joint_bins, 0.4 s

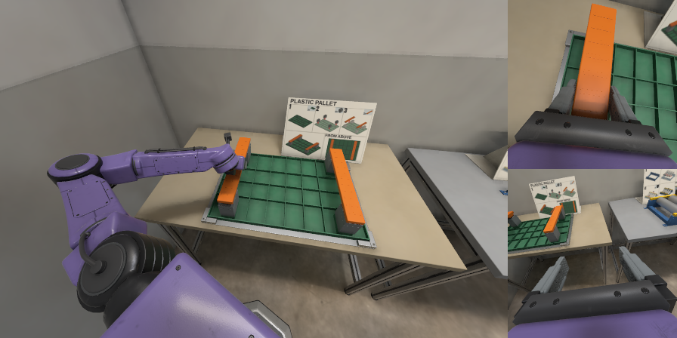R joints 169 11 -80 132 103 -103 61, 300 -474 257, 84 37 -39, 43 -90 5, 94. L joints 106 88 66 129 22 83 53, 501 395 119, 59 28 -76, 43 -90 0, 60. Torso joints 759. Base. Head 34 46. Camera 117 46 622, 58 39 -72, 56 -83 0

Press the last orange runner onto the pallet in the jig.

128 128 128 128 128 128 128 255 125 126 125 127 125 124 133 135 128 128 128 128 128 128
